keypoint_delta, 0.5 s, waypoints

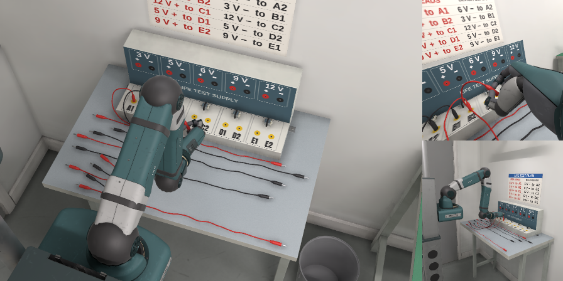R -75 1384 982, -26 43 86, 89 -23 38, 0, tips 18 37 105, 18 56 108, 7 45 62. Base. Camera 1517, 0 83 55, 100 0 0

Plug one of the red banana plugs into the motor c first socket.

R513543556479421518490426519t501509496i502491495m500500500 B500500500
